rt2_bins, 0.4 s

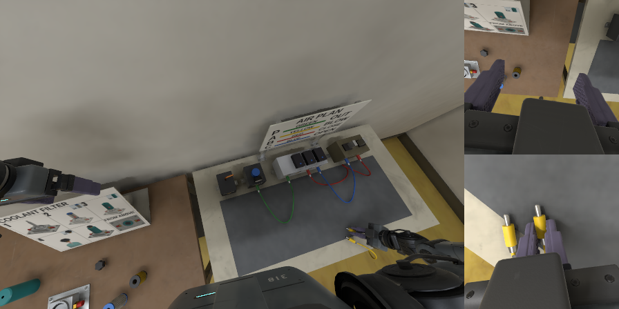R 27 -585 16, 16 24 -96, 83 -56 0, 14. L 331 348 490, 0 0 -100, 0 -100 0, 94. Base. Head -11 69. Camera 215 -11 857, 36 -7 -93, -19 -98 0

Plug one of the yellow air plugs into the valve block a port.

0 130 129 146 128 128 127 254 128 128 128 128 128 128 0 128 128 128 128 128
